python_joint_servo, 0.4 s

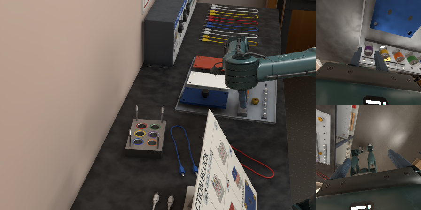R joints 107 40 -70 106 -67 115 -107, 382 -165 327, 0 0 -100, 0 -100 0, 110. L joints 48 90 -59 121 96 -81 86, 306 366 58, -13 -17 -98, 83 -55 -1, 37. Torso joints 406. Base. Camera -882 1143 889, 79 -31 -52, -35 -94 2
right.servo_j([1.870, 0.706, -1.225, 1.845, -1.171, 2.009, -1.872])
right.gripper.move(0.110)
left.servo_j([0.830, 1.565, -1.037, 2.111, 1.671, -1.419, 1.505])
left.gripper.move(0.037)
torso.move(0.406)
base.move(0.000, 0.000, 0.000)

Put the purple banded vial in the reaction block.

left.servo_j([0.826, 1.569, -1.041, 2.113, 1.668, -1.408, 1.512])
left.gripper.move(0.019)
